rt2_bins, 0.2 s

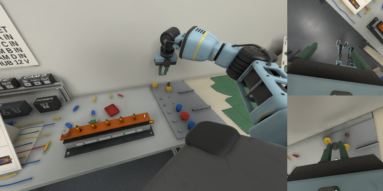R 575 -524 118, 19 -12 -97, -55 -84 0, 23. L 399 290 291, 0 0 -100, 0 -100 0, 110. Base. Head -40 40. Camera 189 -55 442, 59 -49 -64, -64 -77 0

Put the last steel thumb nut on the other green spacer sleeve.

0 113 153 142 129 129 115 226 128 128 128 128 128 128 0 128 128 128 128 128
